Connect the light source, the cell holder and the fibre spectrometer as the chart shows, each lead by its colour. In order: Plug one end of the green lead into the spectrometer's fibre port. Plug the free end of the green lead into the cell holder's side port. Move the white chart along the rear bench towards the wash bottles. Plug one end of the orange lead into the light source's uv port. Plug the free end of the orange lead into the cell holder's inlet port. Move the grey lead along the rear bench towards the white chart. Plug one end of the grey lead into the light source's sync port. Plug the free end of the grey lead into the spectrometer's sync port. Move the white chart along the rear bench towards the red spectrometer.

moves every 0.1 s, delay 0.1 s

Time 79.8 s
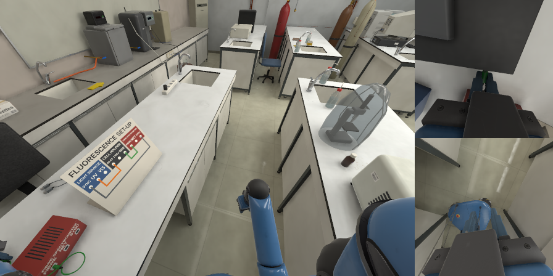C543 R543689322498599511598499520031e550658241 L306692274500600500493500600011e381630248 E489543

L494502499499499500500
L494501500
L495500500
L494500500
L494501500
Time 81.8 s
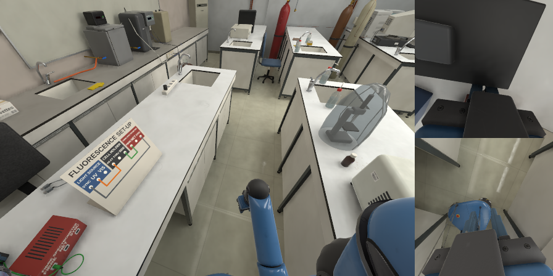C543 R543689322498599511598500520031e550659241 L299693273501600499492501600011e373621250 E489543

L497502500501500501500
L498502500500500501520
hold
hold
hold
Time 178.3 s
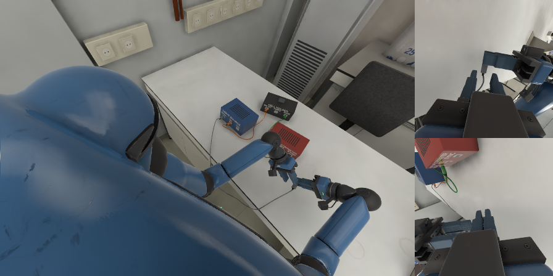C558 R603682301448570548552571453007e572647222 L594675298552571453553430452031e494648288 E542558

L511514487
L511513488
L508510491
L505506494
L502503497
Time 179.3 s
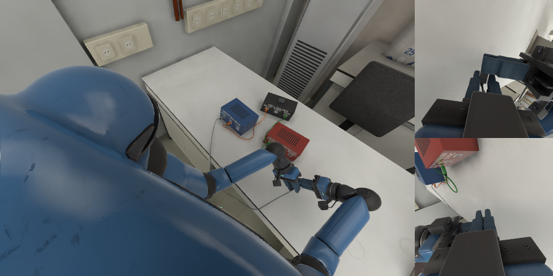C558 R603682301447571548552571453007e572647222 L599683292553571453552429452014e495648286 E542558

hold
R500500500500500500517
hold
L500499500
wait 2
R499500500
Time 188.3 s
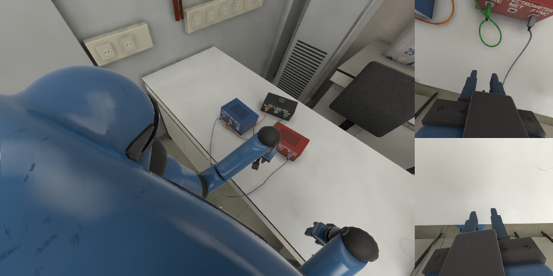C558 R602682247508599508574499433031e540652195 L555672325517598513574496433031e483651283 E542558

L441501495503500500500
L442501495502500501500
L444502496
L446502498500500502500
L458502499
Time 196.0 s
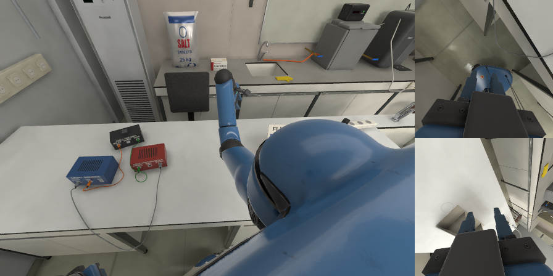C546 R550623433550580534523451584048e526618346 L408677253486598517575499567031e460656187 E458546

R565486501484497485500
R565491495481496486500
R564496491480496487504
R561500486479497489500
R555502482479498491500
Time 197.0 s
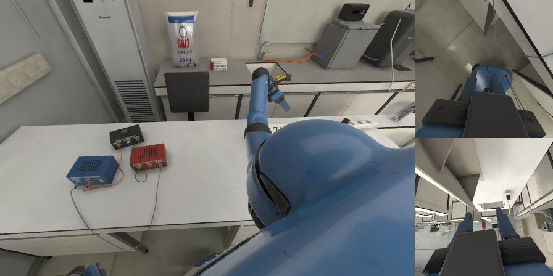C546 R609624419574566486504516599052e549605351 L408677253486598517575499567031e460656187 E458546

R532516477482498498504
R530517475481498499500
R527516476482499500500
R520513481487499500500
R512508488492499499500
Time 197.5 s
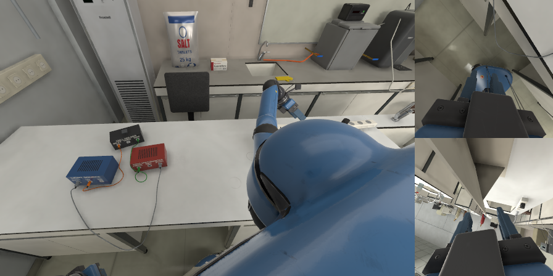C546 R624632407576557469501547588056e556606349 L408677253486598517575499567031e460656187 E458546

R505504494496499499500
hold
hold
hold
R502501499
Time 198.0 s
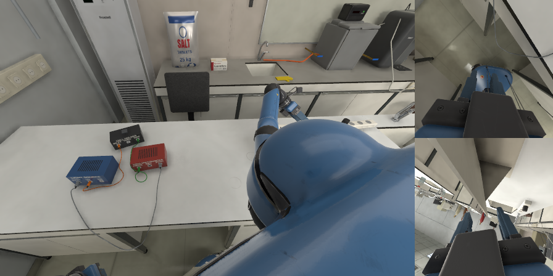C546 R626633405576556467501550587056e556607349 L408677253486598517575499567031e460656187 E458546

R504504498500500500496
R509507495
R513509493500500500491
R515510492
R515510491500500500488
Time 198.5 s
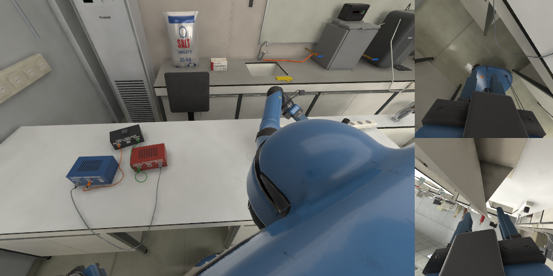C546 R631638402576556467501550587047e559609347 L408677253486598517575499567031e460656187 E458546

R515510492
R514509493
R509507495
R505505497500499500500
R503502498
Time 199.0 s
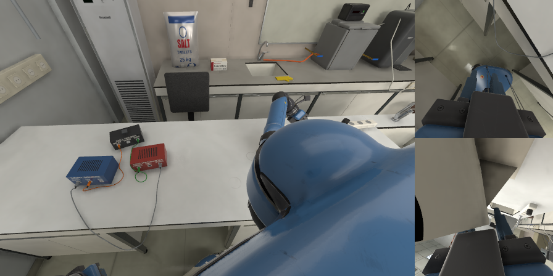C546 R637642399576556468500550587044e561611345 L408677253486598517575499567031e460656187 E458546

R501501498500500500460
R500501499500500500460
R500501500500500500460
R501501500500500499462
R501500500
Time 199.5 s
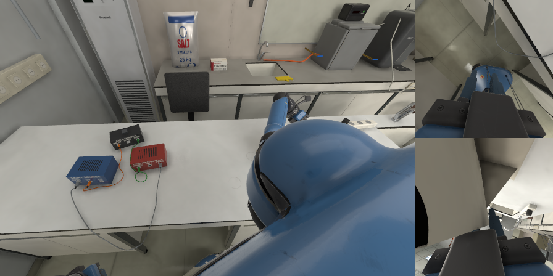C546 R637642399576556467500550587010e562611345 L408677253486598517575499567031e460656188 E458546

hold
hold
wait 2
R500498500
R500495500
R501487500
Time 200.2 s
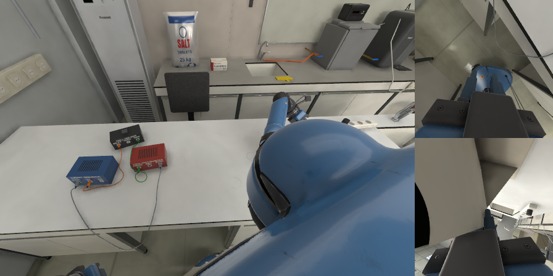C546 R637641399576556468500550587007e561611344 L408677253486598517575499567031e460656187 E458546

R501480499
R500473499
R499470500
R500475501
R500483500
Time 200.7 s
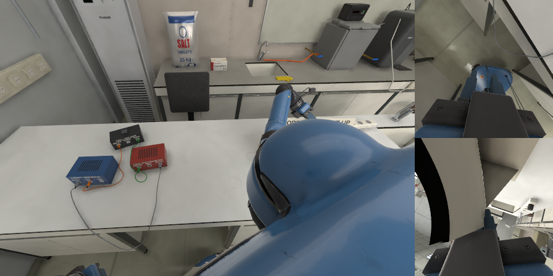C546 R637629399576556468500550587007e562609346 L408677253486598517575499567031e460656187 E458546

R500491500
hold
hold
hold
R499499499499500500500
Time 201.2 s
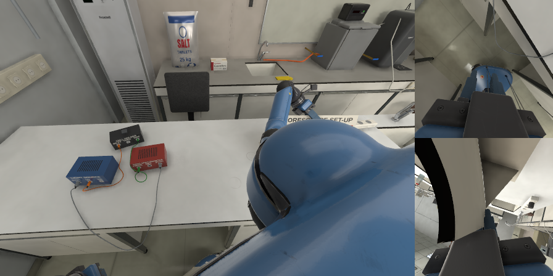C546 R637627399576556467500550587007e562608346 L408677253486598517575499567031e460656187 E458546

hold
B501501500
B504505500
B509511500
B513517500
B518522500
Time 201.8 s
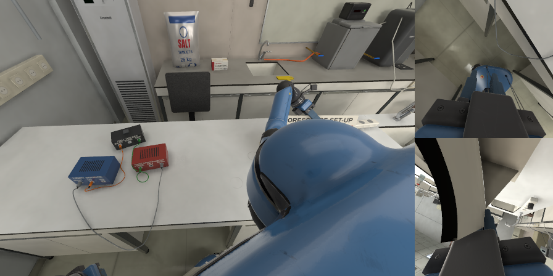C546 R637628399576556467500550586007e560608345 L407677253486598517575499567031e458656187 E458546

B522527501
B526532501
R498498500 B529536500
B532540500
B535543500
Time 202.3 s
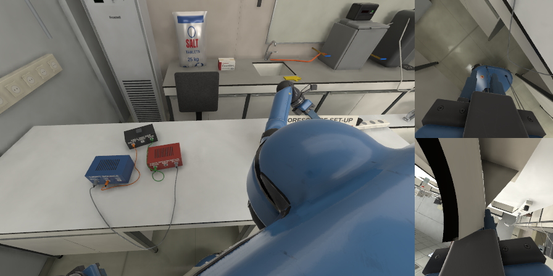C546 R637627399576556467500550586007e562608346 L408677253486598517575499567031e460656187 E458546

B537546500
B538548500
B539549501
B540549501
B540550500
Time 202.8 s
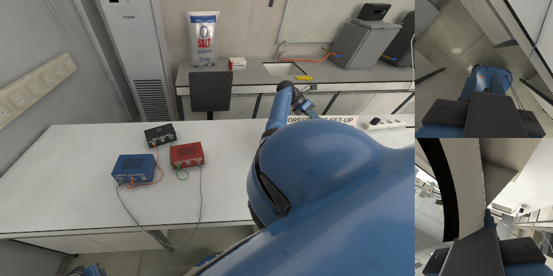C546 R637627399576556467500550586007e562608346 L408677253486598517575499567031e460656187 E458546

B540549500
B539547500
B537546501
B535544501
B532540500
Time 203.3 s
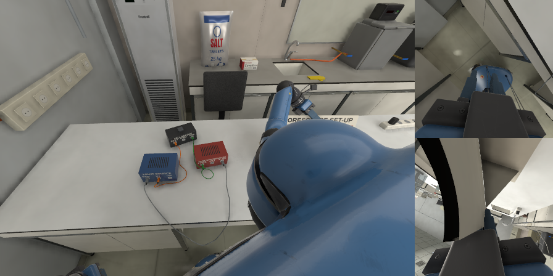C546 R637627399576555467500550586007e563608346 L408677253486598517575499567031e461656187 E458546

B529536500
B526532500
B522527500
B518522500
B514517501
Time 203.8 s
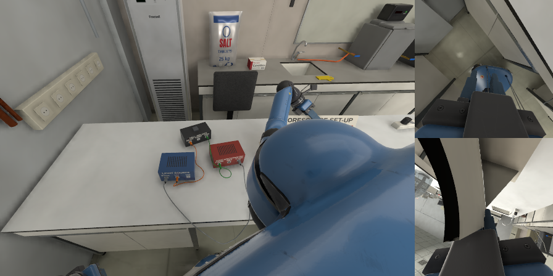C546 R638627399577555467501550586007e563608346 L408677253486598517575499567031e461656187 E458546

B509512500
B504506500
hold
hold
hold
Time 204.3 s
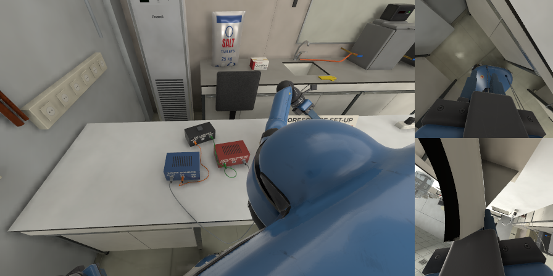C546 R637627399576556467500550586007e562608346 L408677253486598517575499567031e460656187 E458546

hold
hold
hold
hold
hold
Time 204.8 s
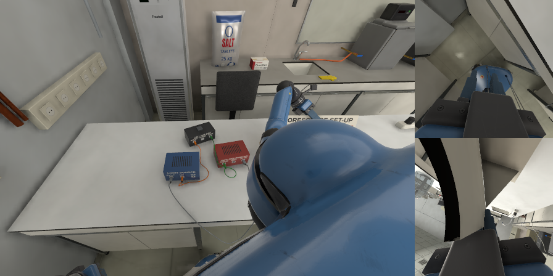C546 R637627399577555467500550586007e563608346 L408677253486598517575499567031e461656187 E458546

hold
R502504500
R502509501
R503515501
R504520501
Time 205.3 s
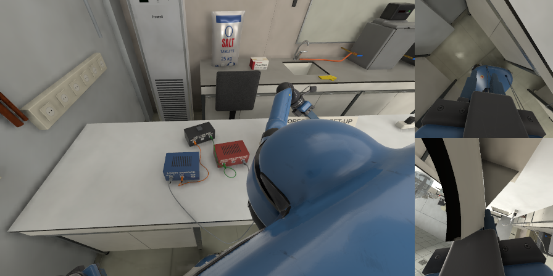C546 R638631400577555467501550586007e563608346 L408677253486598517575499567031e460656187 E458546

R503521500500500500500
R501517500
R500513499
R500509499
R499507499
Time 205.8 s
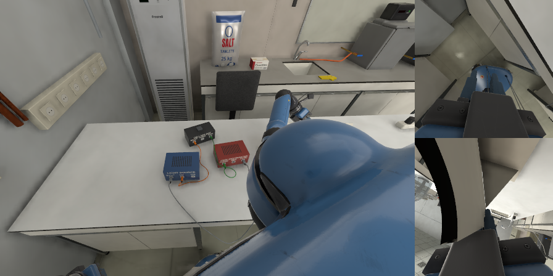C546 R639641400576556467500550586007e563607346 L408677253486598517575499567031e460656187 E458546

R499503500
R500501501
R500501500501500499540
hold
hold
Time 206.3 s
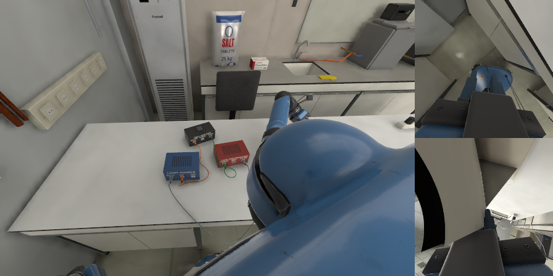C546 R639642400576556467501550587007e563607346 L408677253486598517575499567031e460656187 E458546

hold
hold
hold
hold
hold
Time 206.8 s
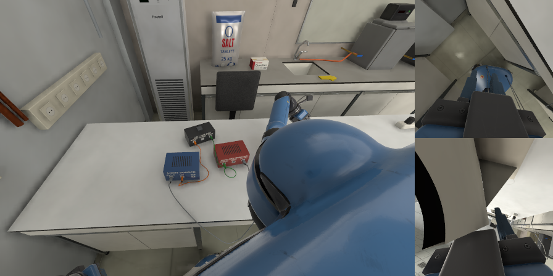C546 R639642400576556467501550587047e563608346 L408677253486598517575499567031e460656187 E458546

R500499500
R497497501
R493494502
R487490504
R482485506
R478482509
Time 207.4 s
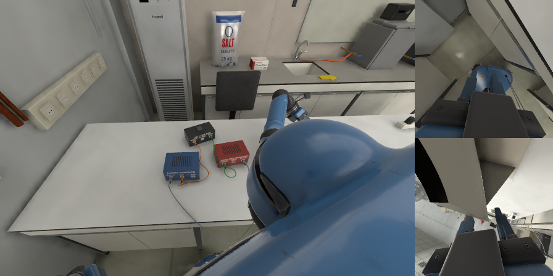C546 R634638402576556468501550587047e560609346 L408677253486598517575499567031e460656187 E458546

R475480511
R474477511
R473476511
R474476511
R476477510
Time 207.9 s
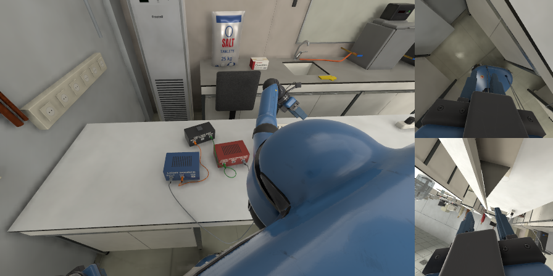C546 R620625408576556468501549587047e554604351 L408677253486598517575499567031e460656187 E458546

R482484507
R490490504
R496496502
R499499500
hold
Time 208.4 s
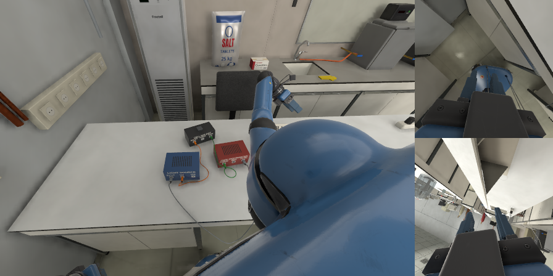C546 R614621410576556467501550587047e551601353 L408677253486598517575499567031e460656187 E458546

hold
hold
hold
hold
hold
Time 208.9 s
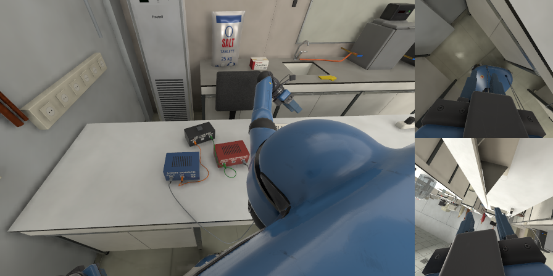C546 R614621410576556467501550587047e551601353 L408677253486598517575499567031e460656187 E458546

hold
hold
hold
hold
hold
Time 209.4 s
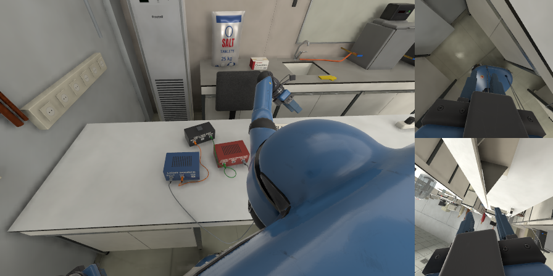C546 R614621410576556467501550587047e551601353 L408677253486598517575499567031e460656187 E458546

done
